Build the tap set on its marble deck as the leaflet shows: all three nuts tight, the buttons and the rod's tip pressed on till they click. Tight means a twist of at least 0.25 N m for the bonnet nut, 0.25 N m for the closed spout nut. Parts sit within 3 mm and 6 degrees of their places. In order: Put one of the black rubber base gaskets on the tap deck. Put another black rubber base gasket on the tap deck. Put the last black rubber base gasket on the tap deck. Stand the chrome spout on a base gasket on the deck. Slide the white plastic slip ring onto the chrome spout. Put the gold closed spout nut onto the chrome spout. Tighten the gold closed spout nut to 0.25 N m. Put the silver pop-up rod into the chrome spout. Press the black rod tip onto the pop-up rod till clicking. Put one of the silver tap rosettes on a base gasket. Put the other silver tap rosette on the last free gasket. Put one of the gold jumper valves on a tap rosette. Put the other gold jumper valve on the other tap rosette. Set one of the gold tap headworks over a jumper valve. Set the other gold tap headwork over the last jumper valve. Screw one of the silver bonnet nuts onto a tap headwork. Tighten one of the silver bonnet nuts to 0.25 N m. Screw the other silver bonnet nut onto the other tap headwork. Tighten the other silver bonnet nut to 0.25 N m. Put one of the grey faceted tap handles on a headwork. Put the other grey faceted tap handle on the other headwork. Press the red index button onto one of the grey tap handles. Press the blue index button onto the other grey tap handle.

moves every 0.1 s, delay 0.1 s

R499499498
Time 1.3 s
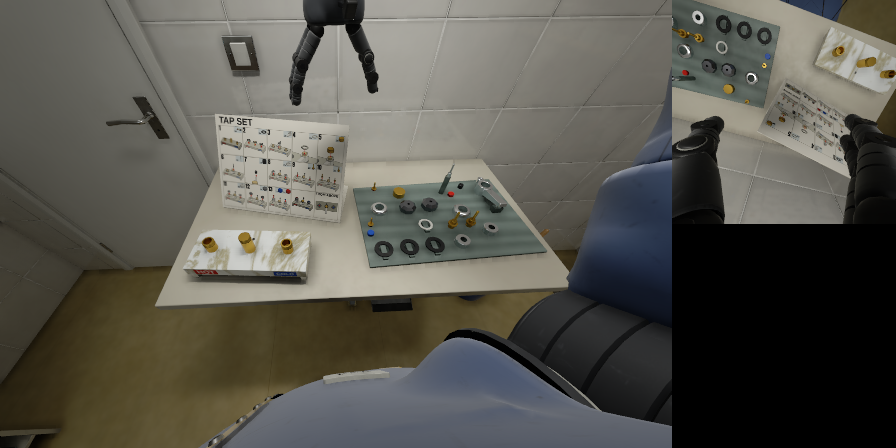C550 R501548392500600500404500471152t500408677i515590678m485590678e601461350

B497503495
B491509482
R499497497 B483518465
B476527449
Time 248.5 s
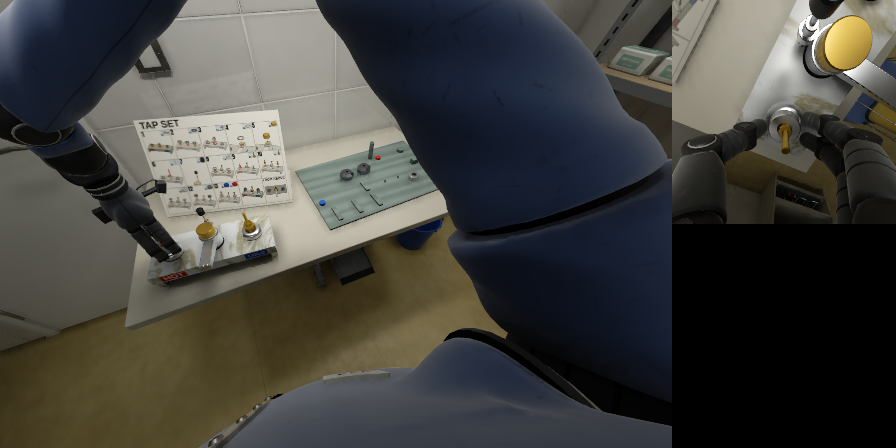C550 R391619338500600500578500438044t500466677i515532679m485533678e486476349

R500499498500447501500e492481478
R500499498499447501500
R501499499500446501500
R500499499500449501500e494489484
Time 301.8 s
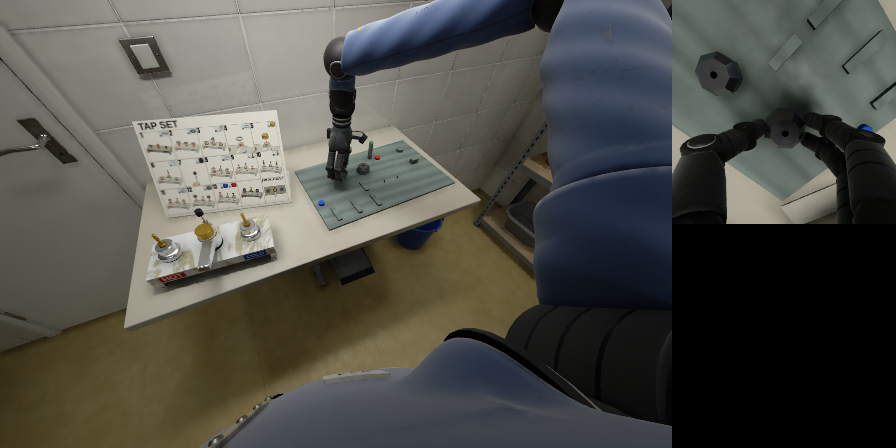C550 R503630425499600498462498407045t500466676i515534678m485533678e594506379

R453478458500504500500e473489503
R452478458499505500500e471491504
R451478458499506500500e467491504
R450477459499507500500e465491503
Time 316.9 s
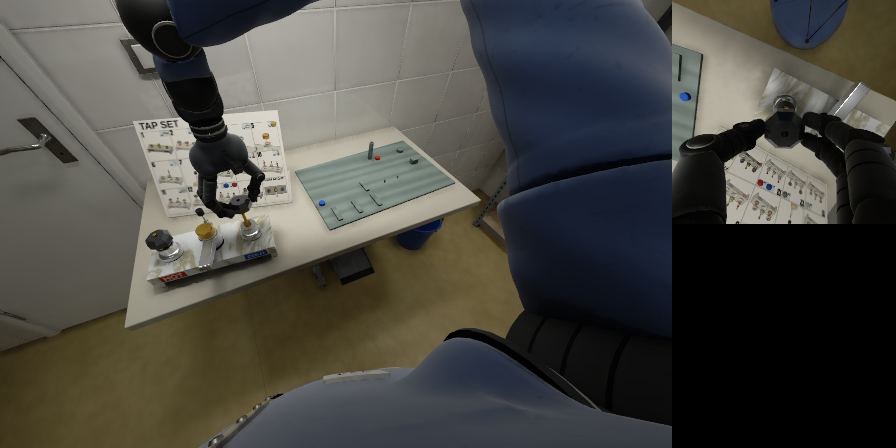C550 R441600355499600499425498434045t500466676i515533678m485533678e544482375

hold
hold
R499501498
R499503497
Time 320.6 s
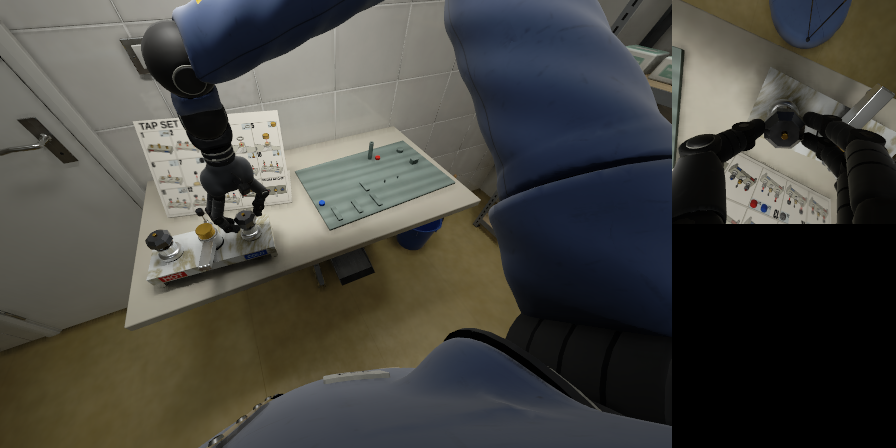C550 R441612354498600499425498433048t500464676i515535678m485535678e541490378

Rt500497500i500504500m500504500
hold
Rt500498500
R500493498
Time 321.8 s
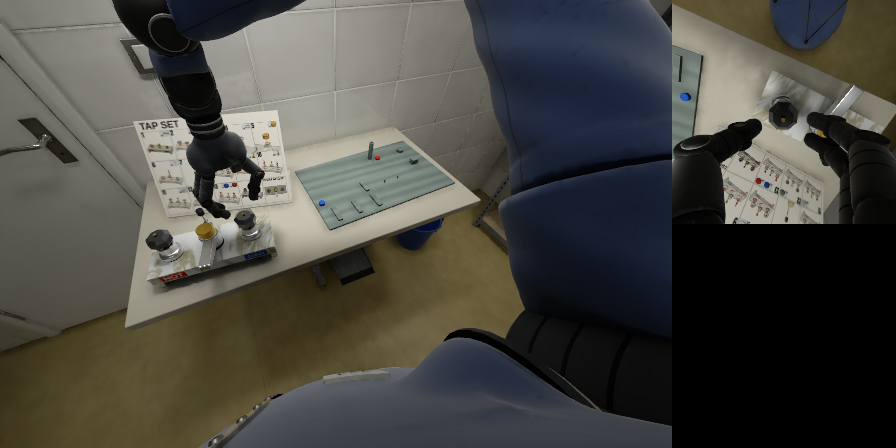C550 R441598354498600499426498433057t500459676i515539678m485539678e545481374

hold
hold
R500500498
hold
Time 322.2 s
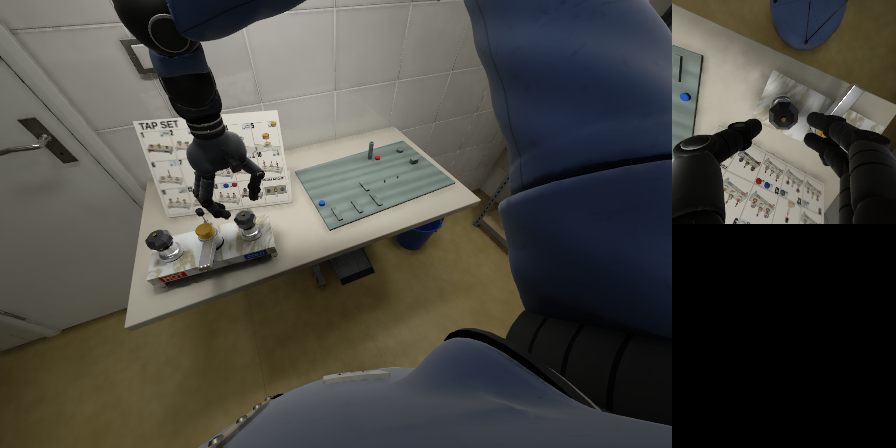C550 R441598354498600498425498433057t500459676i515539678m485539678e545481374

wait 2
Ri500501500m500501500
Rt500491503i500509502m500509502
Rt500475505i500520504m500526504
Rt500458502i500539502m500536502
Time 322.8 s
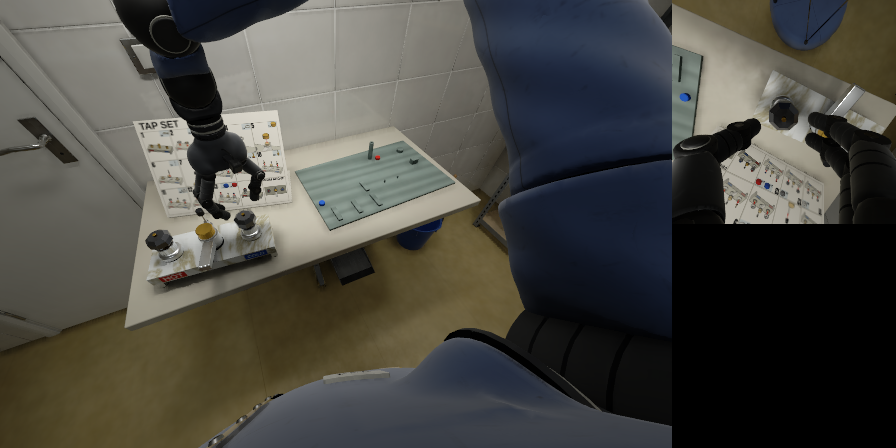C550 R441598354498600498425498433066t500455678i515543679m485544679e545481374

Rt500460498i500539499m500536499
Rt500472495m500529496
Ri500517497
Ri500508498
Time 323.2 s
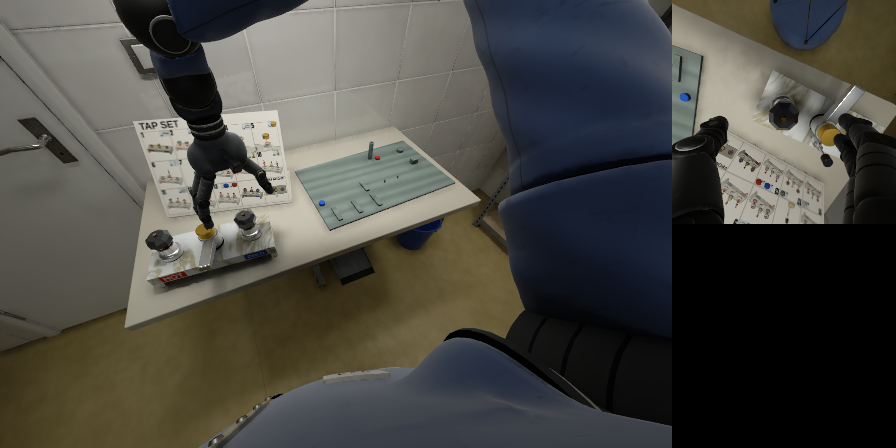C550 R441598354498600498425498433151t500411678i515584680m485585680e545481374

Rt500498499
Rt500499500
R501499500t500506500i500495500m500496500
R506500507t500513500i500488500m500489500
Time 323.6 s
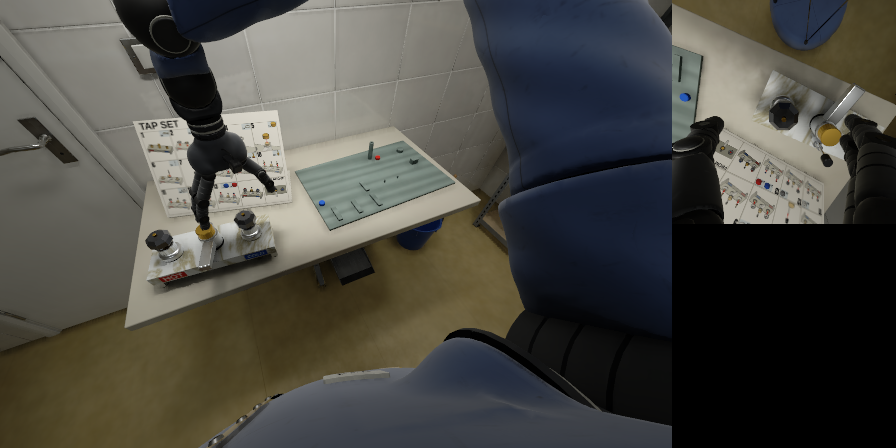C550 R441598354498600498425498433152t500408676i515590678m485590678e545481374

R514502515m500489500
R523504524501498500500t500510499i500490499m500490499
R531506532501496500500t500507500i500490499m500490499e534506504
R538507540500494500500t500506500i500489500m500489500e540507503
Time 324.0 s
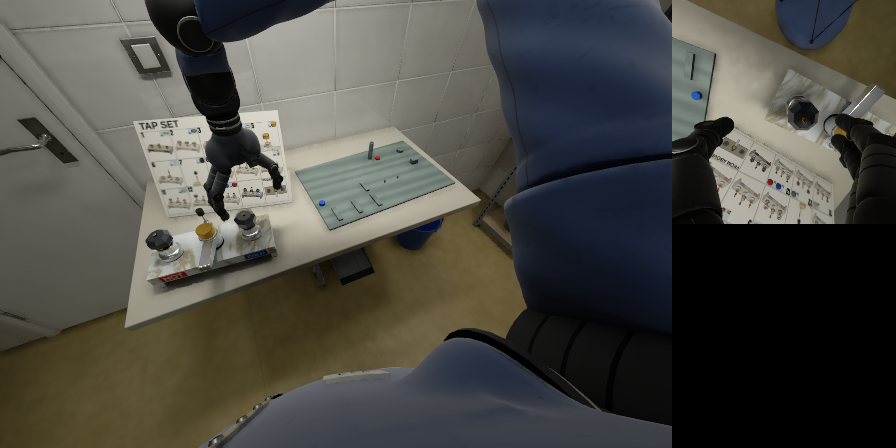C550 R449600362498600499427498432131t500423676i515576678m485576678e552483375

R542508544500492499500t500505500i500488500m500488500e542507502
R543509546501489499500t500506500i500488500m500488500e541507500
R542509545501487499500t500507500i500488500m500488500e538507499
R543508546501486499500t500508500i500488500m500488500e537506498
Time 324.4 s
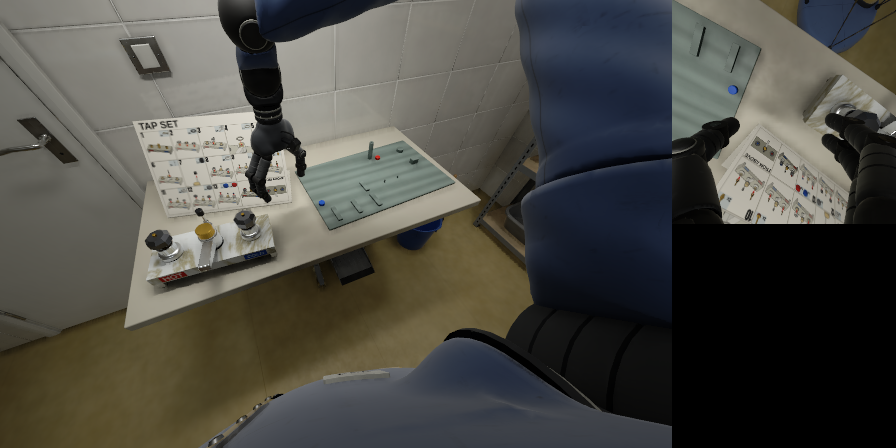C550 R466604381498600498437497423109t500430677i515562678m485562678e568485376

R543507546502485500500t500508500i500488500m500488500e535506497
R543508546502483500500t500509500i500488497m500488498e532507497
R543508546502482499500t500509500i500488492m500488493e528507497
R544508547502482499500t500509500i500488487m500488487e524506497
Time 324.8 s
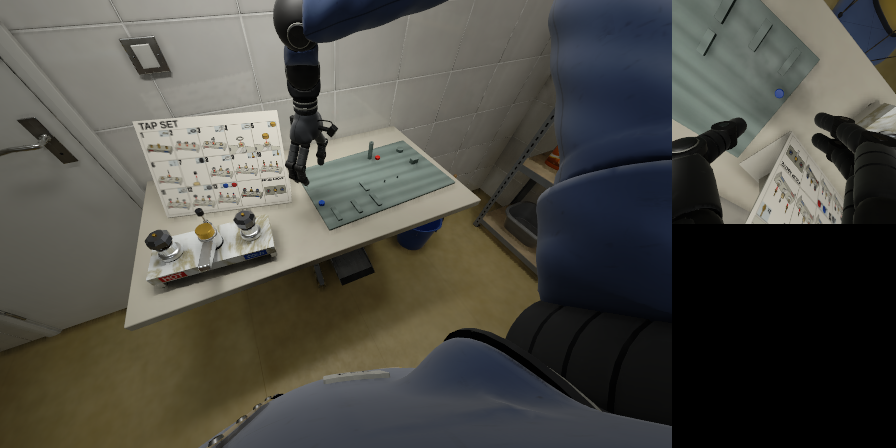C550 R484608400498600498457498410085t500440677i515547677m485548677e583488374

R543508545502482499500t500509500i500488485m500488484e522506497
R544508546502482499500t500511496i500489490m500489489e519506497
R544508546501482499500t500512490i500490494m500490494e516506498
R543508546501483499500t500512486i500491498m500490498e514507499
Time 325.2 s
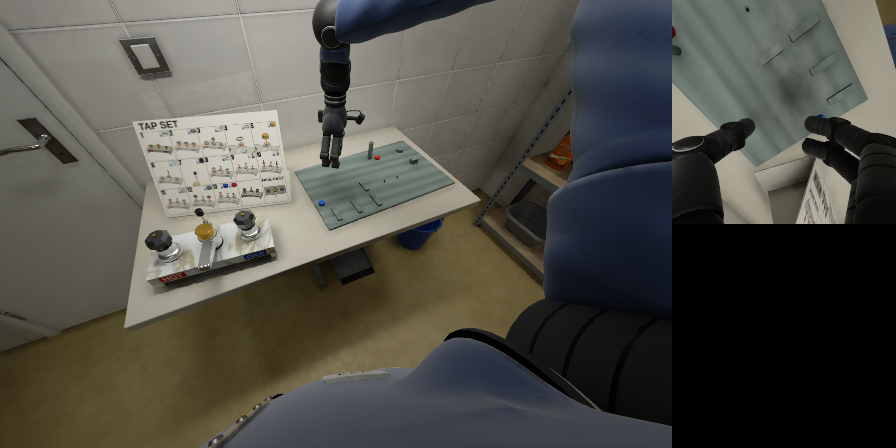C550 R503612420499600499482499402057t500452675i515532661m485532661e593490373

R543508546502483499500t500512485i500494499m500494499e516518503
R544509546502485499500t500510491i500496500m500495500e515523505
R544509546501487500500t500508495m500498500e511518504
R543508546501488500500t500506499
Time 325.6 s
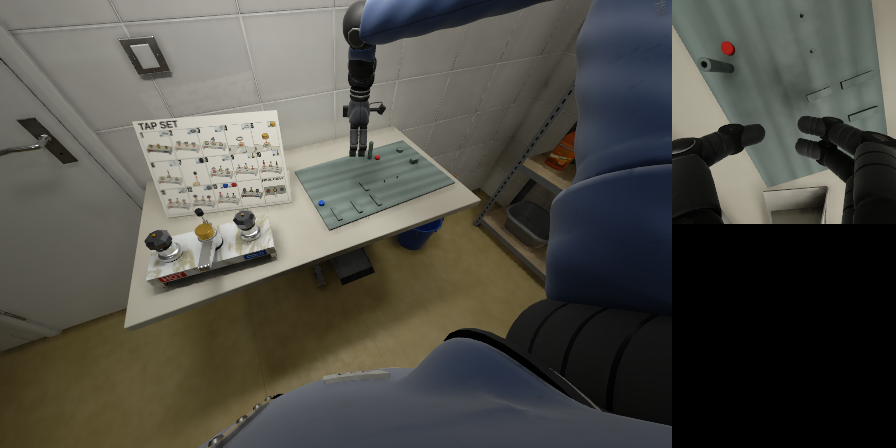C550 R521616440499600499505499400035t500467659i515525660m485525660e600495373

R542507545502490499500t500505500i500499500e505519506
R541507545502493499500i500501500e504524508
R538512541502496499500t500504499i500499499m500498499
R525524528t500502500i500499500m500499500
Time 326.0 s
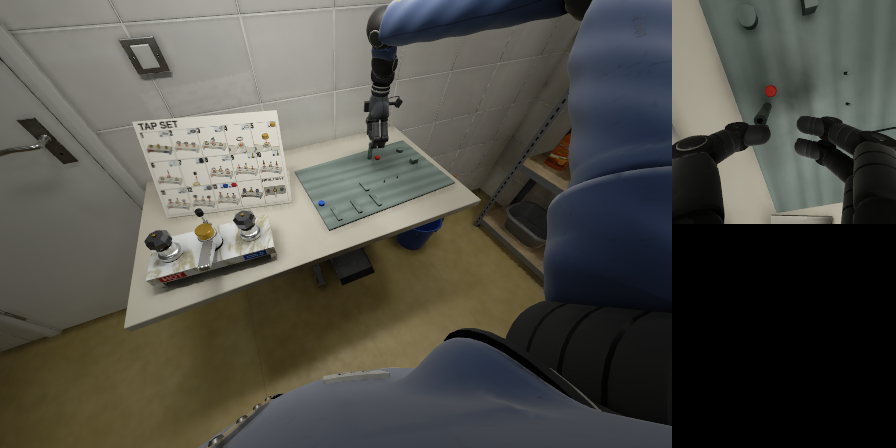C550 R539620459499600499518499402029t500473659i515524660m485524660e603502375

R512535513501499499500t500501499i500498499m500498499e498531511
R504533505t500503499i500497499m500497499e501534510
R501524502t500501500i500500501m500501500
R500510500t500500501i500501501
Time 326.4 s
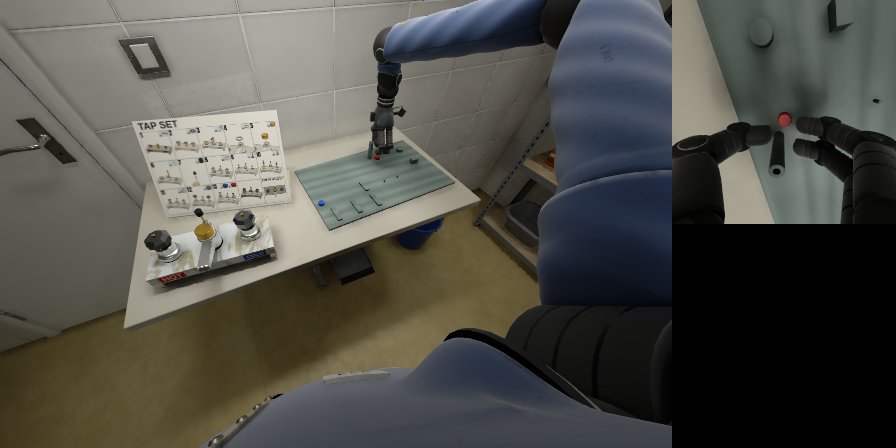C550 R545633465500600499519499402024t500475657i515522659m485522659e602513378

R499502498m500502501
hold
hold
hold
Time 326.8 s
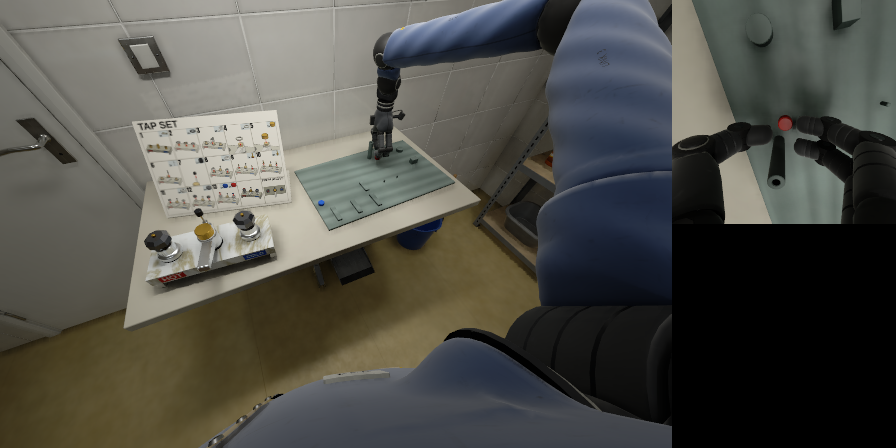C550 R545635465500600500519500402026t500475659i515523660m485523660e603515379

hold
R499498499
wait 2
R499499499
R500505499
R500511499
R500514498
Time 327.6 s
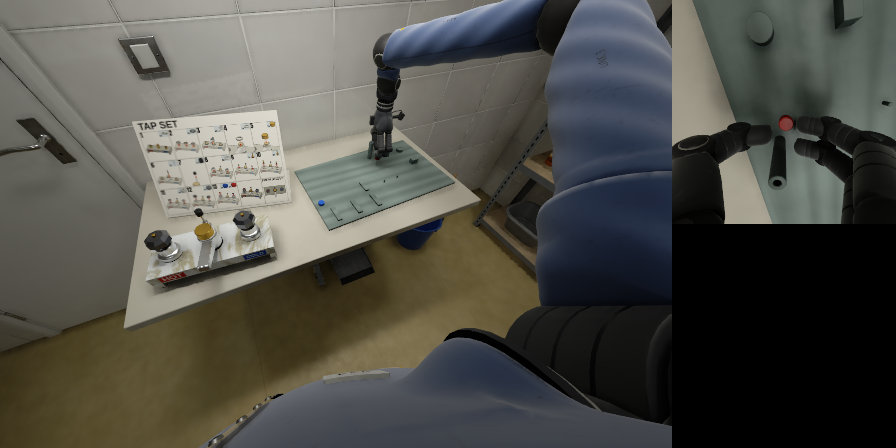C550 R545636466500600500519500402026t500475659i515523660m485523660e603515379

R499512498
R499508498
R500504499t500505500i500496500m500496500
Rt500506500i500495500m500495500
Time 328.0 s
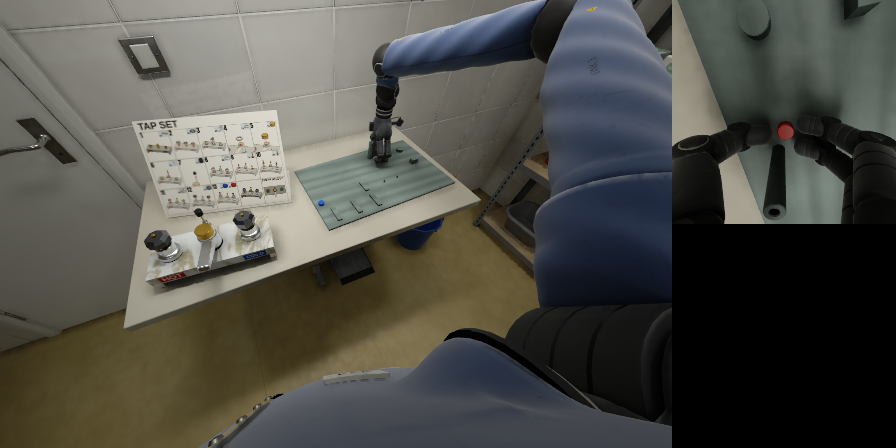C550 R545642465500600500519500402026t500475659i515523660m485523660e602519380

Ri500495500m500495500
R499498499t500503500i500495500m500495500
Rt500502500i500495500m500495500
Rt500503500i500495500m500495500
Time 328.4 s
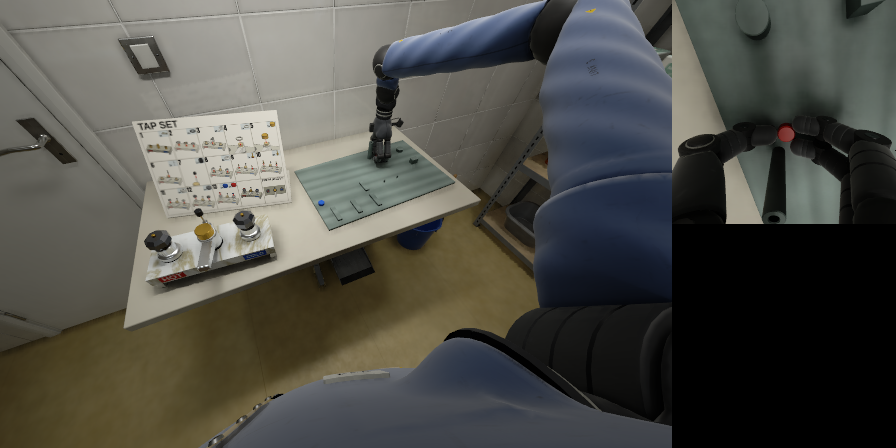C550 R545642465500600500519500402015t500481659i515518660m485518660e603519380

Rt500498500i500495500m500495500
Rt500500499i500499499m500499499
Rt500502498i500499498m500499498
R500498499t500505497i500499498m500499498
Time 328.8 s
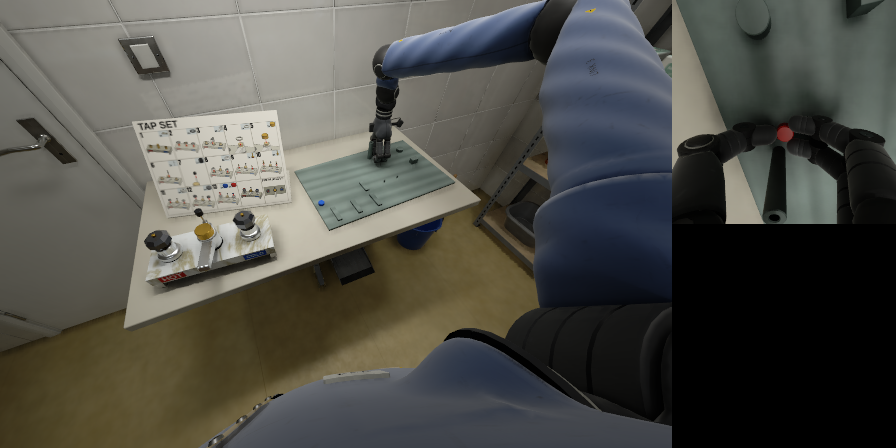C550 R545642466500600500519500402012t500480659i515514661m485514661e603519380

R499496499
R499492499i500497499m500497499
R499487498t500503499
R500476498
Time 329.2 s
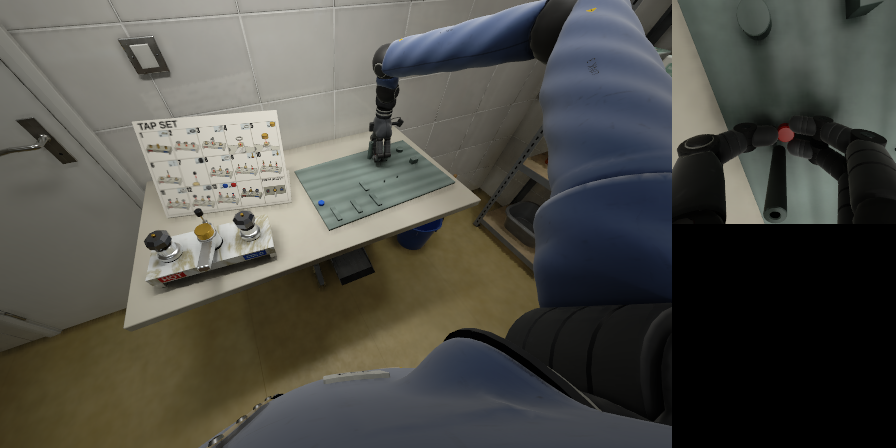C550 R545641465500600500519500402010t500482657i515515659m485515660e603519380

R499465499
R496452497t500504499
R491446491e497474493
R476460475500501500500e498479494
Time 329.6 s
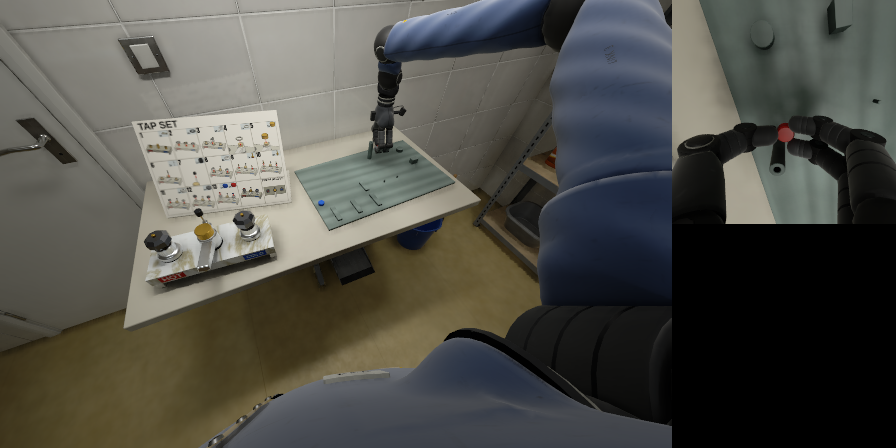C550 R545628465500600500519500402010t500482658i515514660m485515660e604512377

R460481461500503500500e497490498
R451493453499506500500e494496501
R449493452499508500500
R448491453499510500500
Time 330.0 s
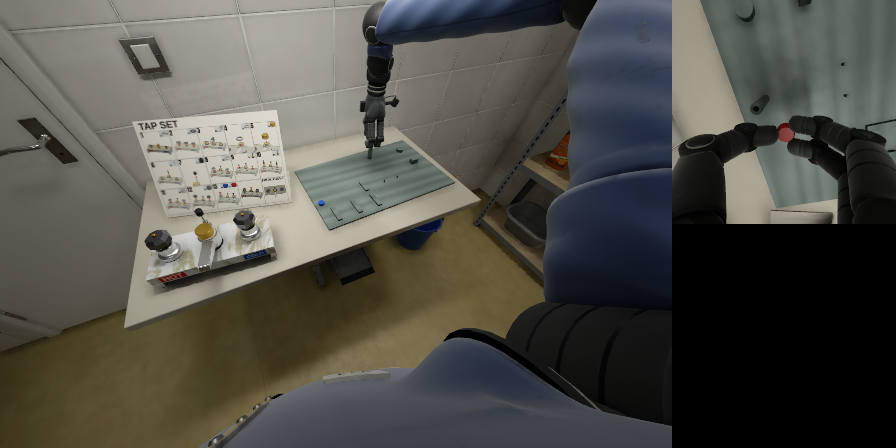C550 R531618452500600501515501401010t500482658i515515660m485515660e604505375

R449491454499511500500
R447491453499514500500e477486503
R448491454499515500500e473482502
R447490454499516501500e473488504
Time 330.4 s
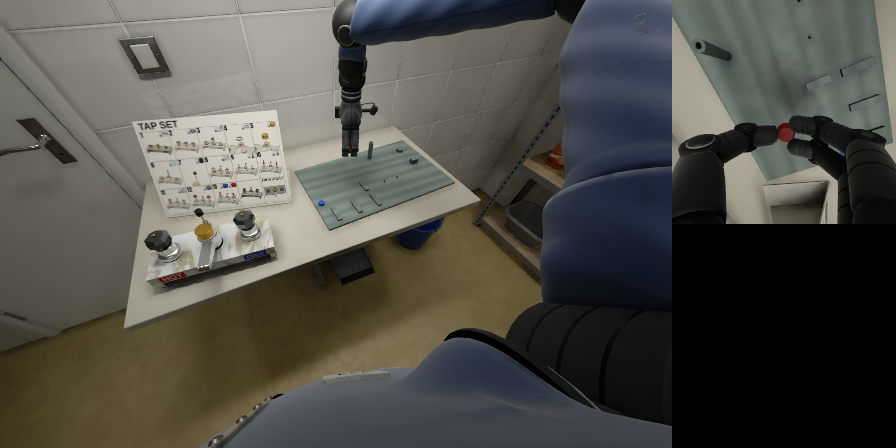C550 R510615433500600501498501400010t500482658i515515660m485515660e598501376

R448492455499518501500e473497507
R447491456499519501500e466487504
R446491456499520501500e461484502
R446490456499520501500e461490503
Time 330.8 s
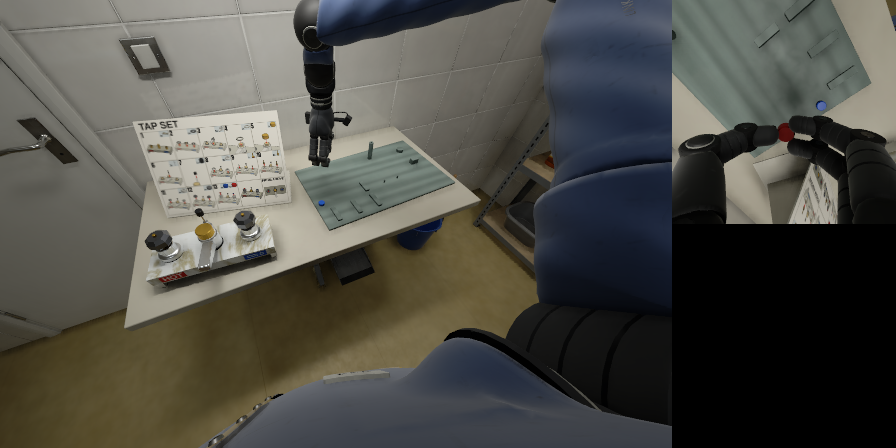C550 R489611415500600501473501404010t500482658i515515660m485515660e585495377

R446491455499520500500e461499506
R447491457499520500500e460501506
R447492457499520501500e456492501
R446491457499520501500t500503499m500496498e452484496
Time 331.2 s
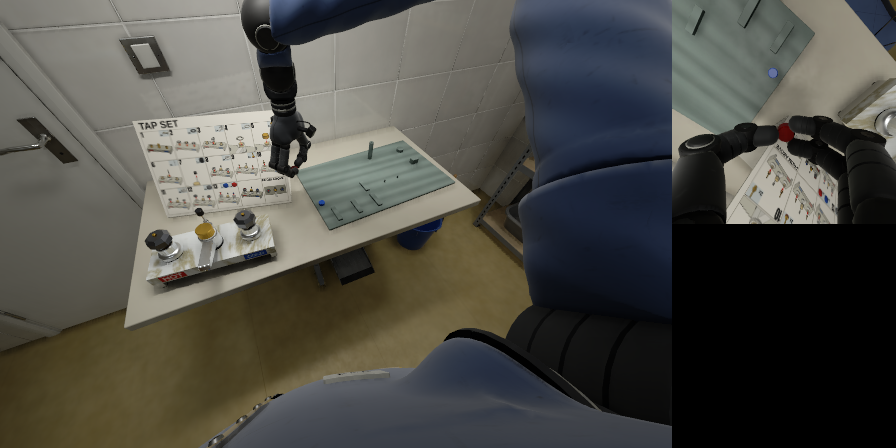C550 R467607397501600501447501415010t500482658i515515660m485515660e568491379

R446490457499520501500e453489496
R445491455499519501500e452498498
R447492457500518500500e452503498
R447491457500517500500e450503496
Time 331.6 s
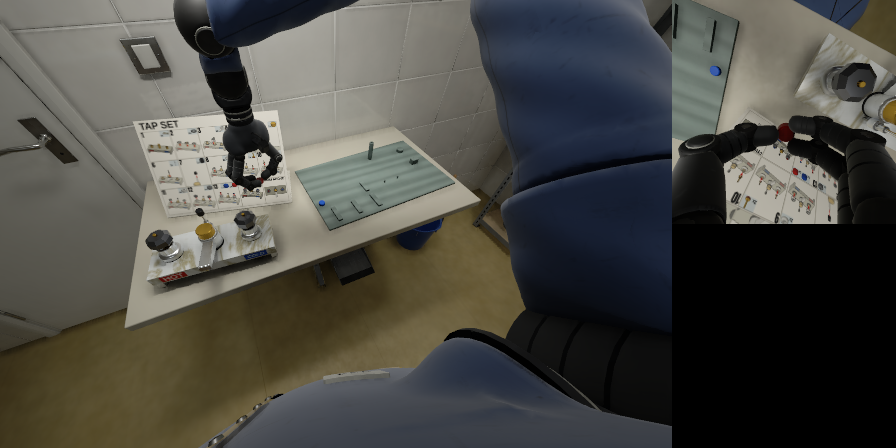C550 R445605380500600501425501434010t500482658i515515660m485515660e548486377

R446491457499516501500e449503494
R447492457499514501500e448490484
R446494456500513500500e445487479
R447496456500511500500e446495481
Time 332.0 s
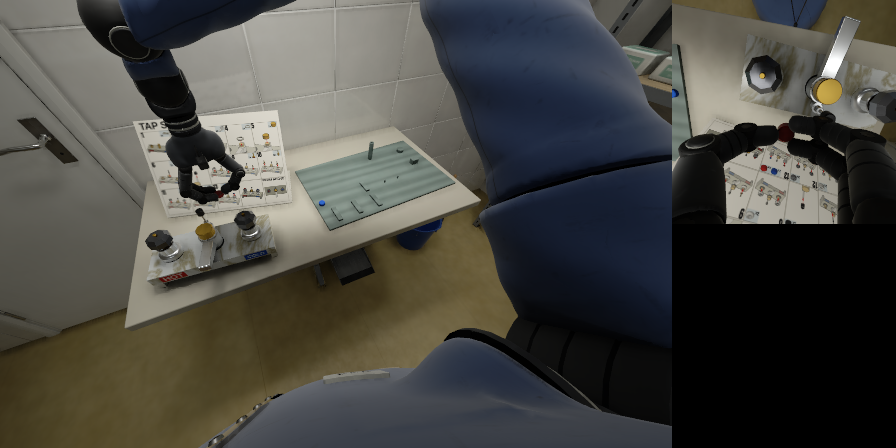C550 R423601362500600500411500453010t500482658i515515660m485515660e526484372

R448498457500508501500e449505485
R453500461500506501500e454508486
R459500466500504501500e460507485
R469500473e470506488
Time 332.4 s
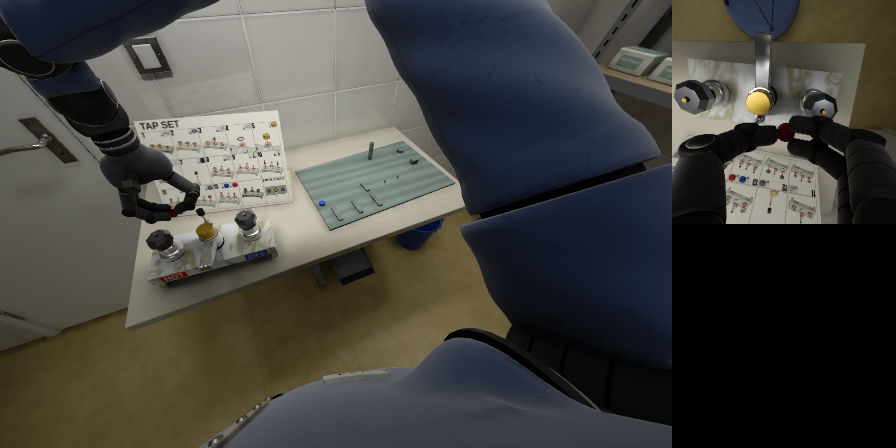C550 R402601345501600501406501466010t500482658i515515660m485515660e503483364

R479500480e480505492
R489499490
hold
hold
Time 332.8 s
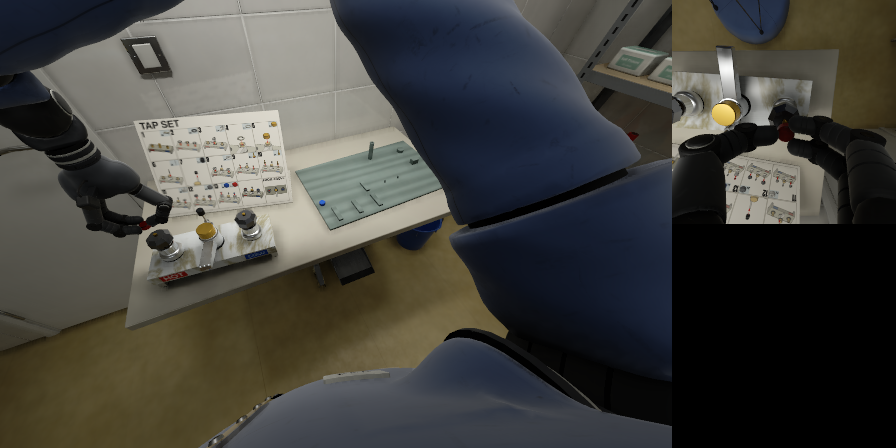C550 R392601337501600501406501467010t500482658i515515660m485515660e494484360

hold
hold
hold
R501499498
R501500498
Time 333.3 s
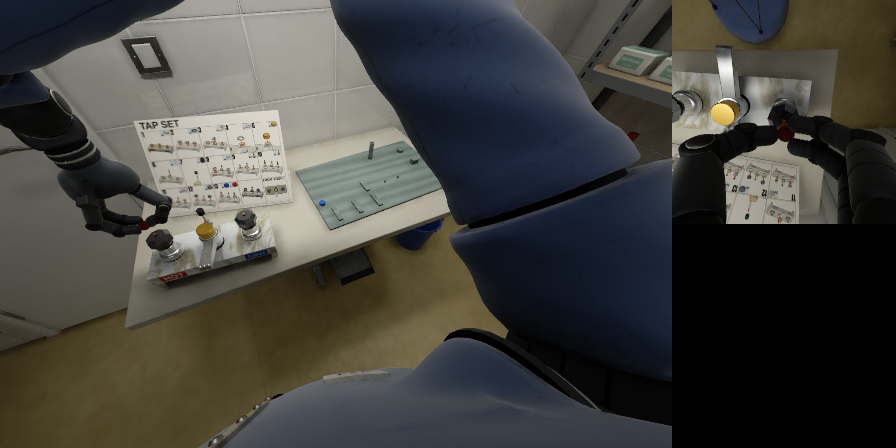C550 R392601337500600501406500467010t500482658i515515660m485515660e494484360

hold
hold
hold
R500500499t500505498i500495498m500493497
R500502499t500508497i500493497m500492496
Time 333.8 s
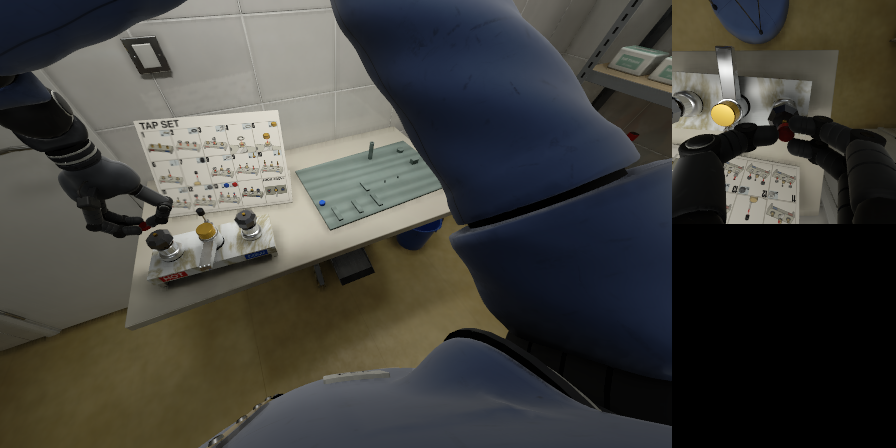C550 R392601337500600501406500467010t500482658i515514660m485515660e494485360

R500504499
R500505499t500508496m500491495
R501506499i500492497
R501506499t500507497i500492496
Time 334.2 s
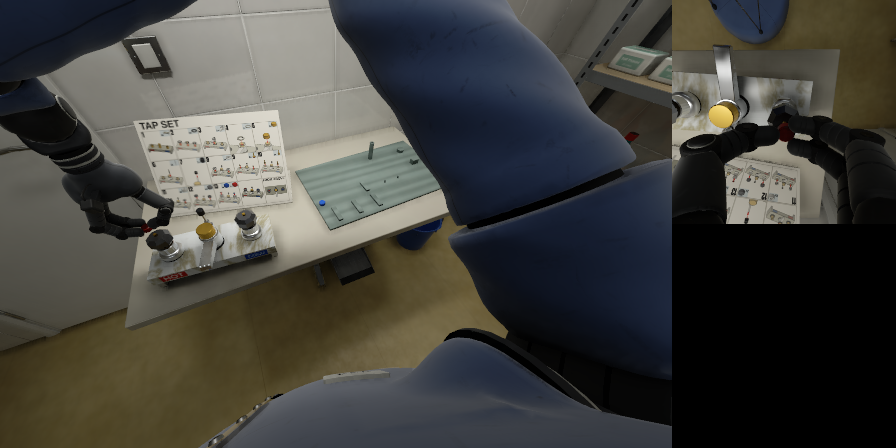C550 R392603337500600501406500467009t500483658i515514660m485515660e494486360

R500505500
R500504499
R500504499
R500505499
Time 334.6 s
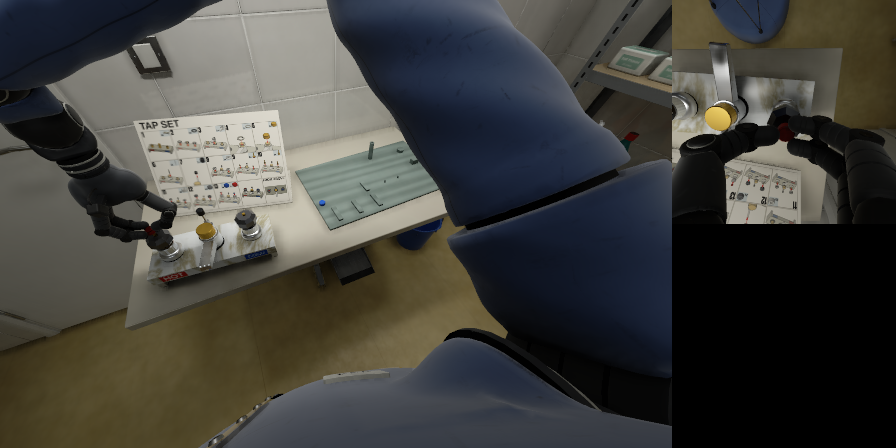C550 R393606337500600501406500467009t500483658i515514660m485515660e493487361

R500505499
R500505499
R500505499
R500505499
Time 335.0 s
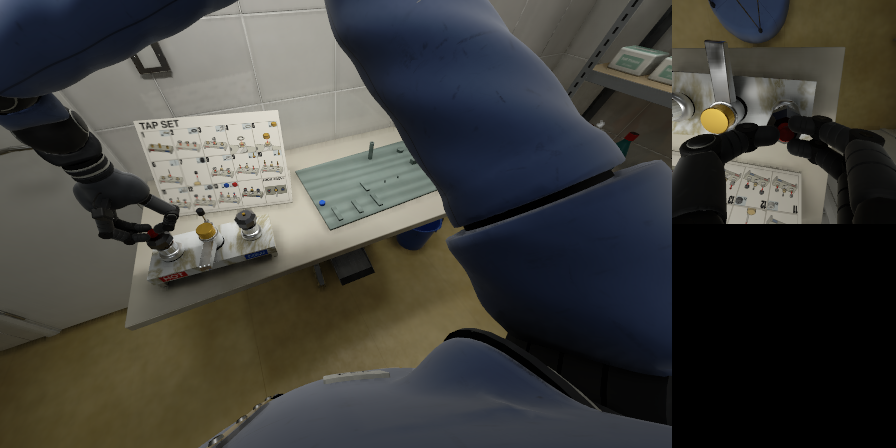C550 R393608337500600501406500467009t500483658i515514660m485515660e493489362

R500506499
R500508499
R500510499
R500510499
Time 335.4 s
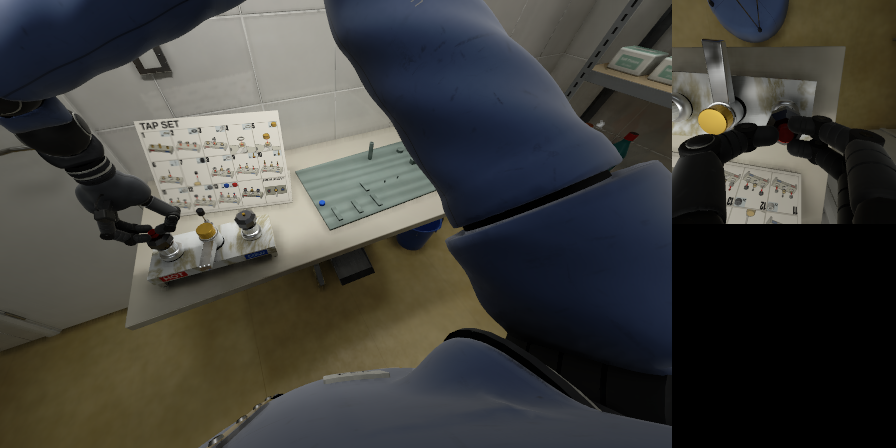C549 R392609338500600501406500467009t500482657i515513659m485515659e492490363

R500507499t500509496m500494498
hold
hold
R501503498t500510496i500492497m500491497
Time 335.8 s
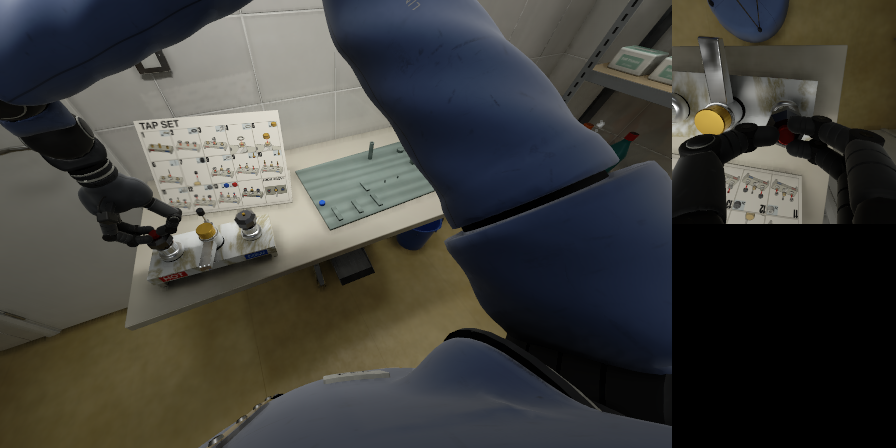C550 R392611338500600501406500467008t500483657i515513659m485514659e492491363

R501506498t500511494i500491496m500490496
R501507498
R501508498
Rt500511495
R500508498
R500509498
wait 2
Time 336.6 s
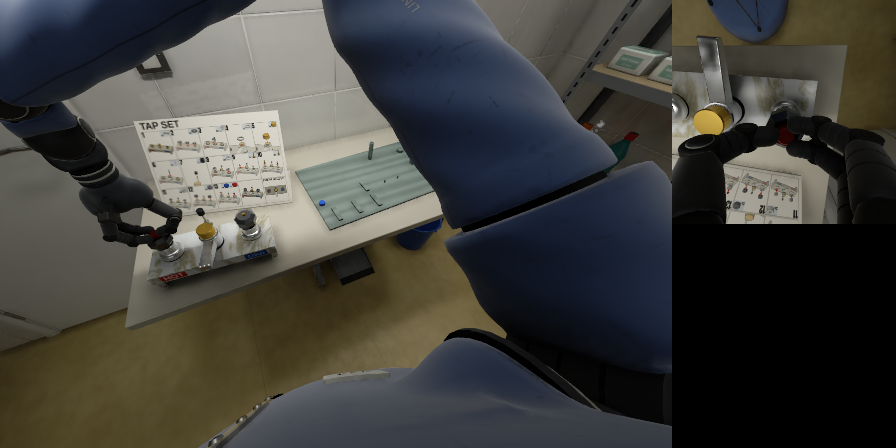C549 R392611338500600500406500467007t500483656i515513658m485514658e492492363

hold
R499500499500500500500t500507497i500494498m500494498
Rt500502500i500498500m500498500
Rt500499500i500501500m500501500
Rt500498500i500503500m500502500
Rt500497500i500504500m500504500
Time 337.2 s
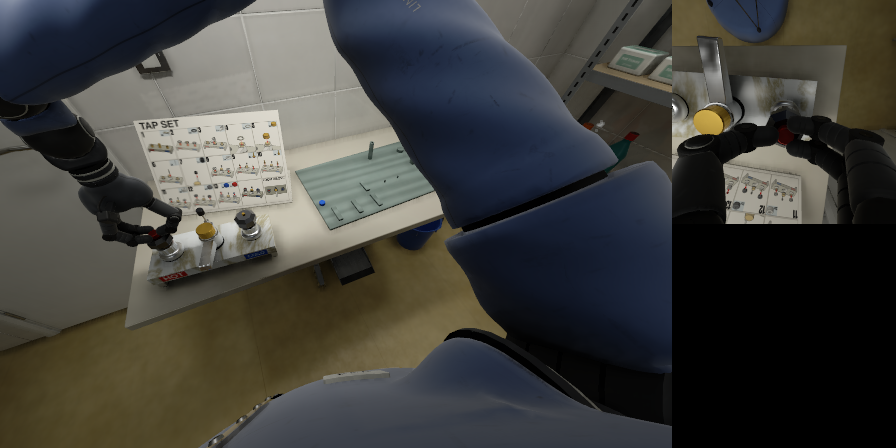C550 R392611338499600500406500467009t500482657i515513659m485514659e492491363

Rt500495501i500508500m500506500
Rt500494502i500510501m500508501
Rt500493503i500510502m500509502
Rt500494503i500505502m500507502
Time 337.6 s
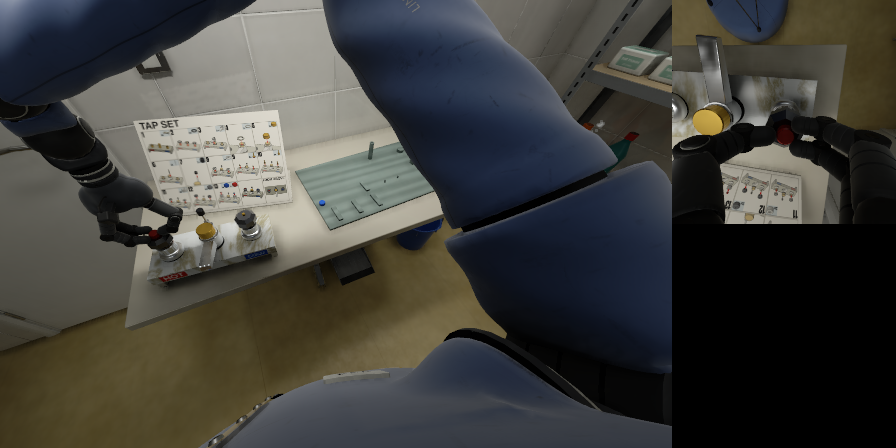C550 R392611338499600500406500467018t500479656i515519658m485519658e492492363

Rt500494503m500506503
R501499499i500500501
R501495498500500499500i500499500
R505489500t500500502i500499500m500500499
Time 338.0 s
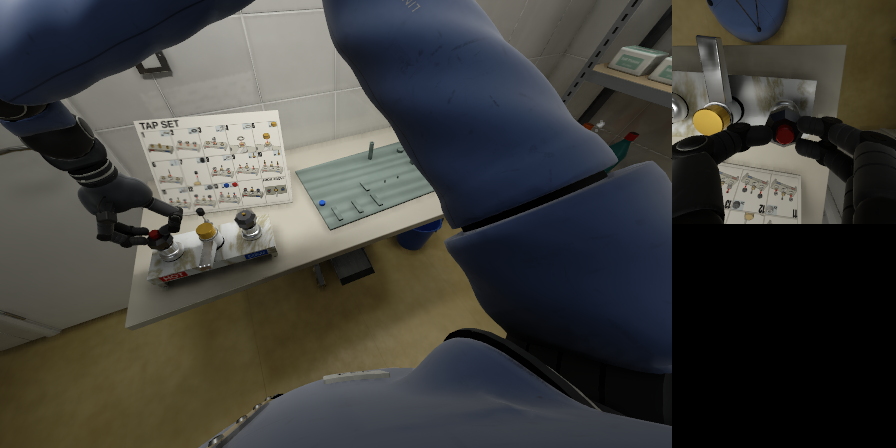C550 R392611338500600500406500467028t500474658i515524660m485526661e492491363

R513482506t500505498i500499499m500497498
R526479515t500503499i500501500m500497499
R542487524i500501500e543490516
R553496531500499500500e553494520
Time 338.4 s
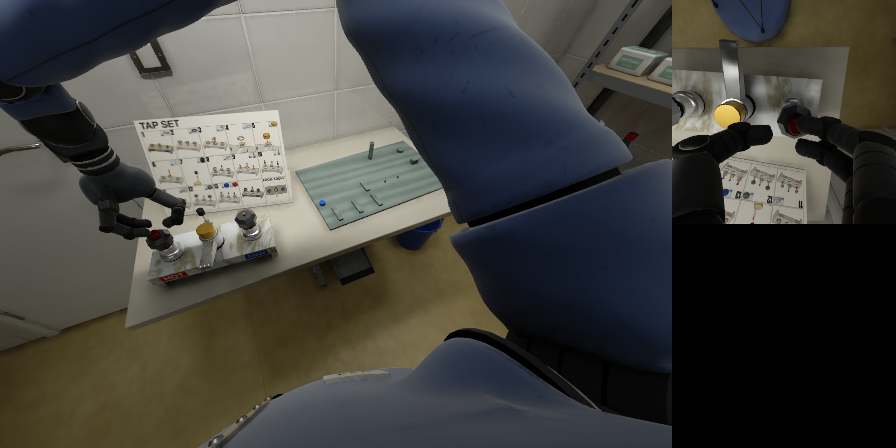C550 R398605341500600501406500467025t500476658i515523660m485524660e499488364

R558499535e558497520
R558500535500498499500e559499518
R558502535500497499500e558500515
R557506534500497499500e556502513
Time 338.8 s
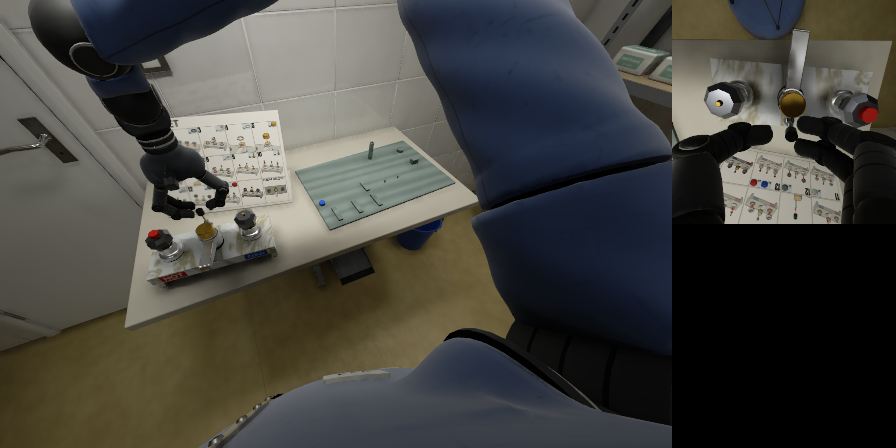C550 R420604354499600501406500465026t500475659i515524660m485524660e522485372

R558510534500497499500e556505512
R556513533500497499500e554508510
R555518533500497499500e551512509
R553523532500498499500e547515508
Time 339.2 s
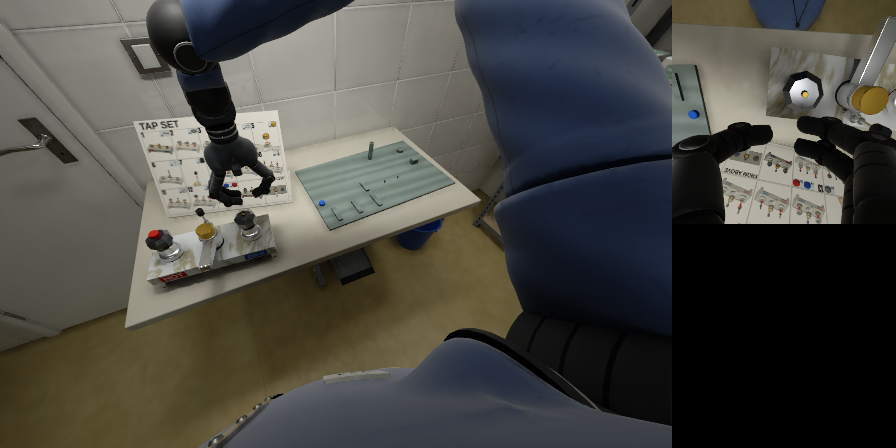C550 R444608369499600500408499461026t500475659i515524660m485523660e547487377

R551530531500498499500e544519508
R550534529500498499500e542523508
R549535529501498499500e540524507
R547534528e538523505
